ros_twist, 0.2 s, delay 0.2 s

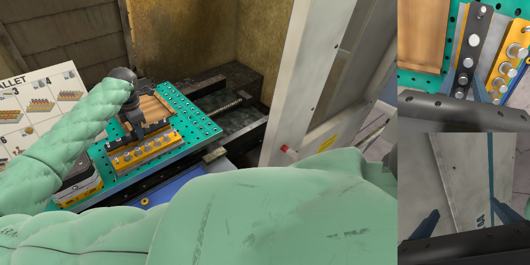R 240 -275 725, 81 8 -58, -57 -10 -81, 110. L 778 288 993, 0 0 -100, -100 -8 0, 36. Base. Camera 135 370 1568, 64 -32 -70, -49 -87 -4

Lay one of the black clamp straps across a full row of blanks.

right_twist: {linear: {x: 0.000, y: 0.000, z: 0.000}, angular: {x: 0.00, y: 0.00, z: 0.00}}
right_gripper: {position: 0.110}
left_twist: {linear: {x: 0.001, y: 0.000, z: -0.008}, angular: {x: 0.00, y: 0.00, z: 0.00}}
left_gripper: {position: 0.051}
cmd_vel: {linear: {x: 0.000, y: 0.000}, angular: {z: 0.00}}
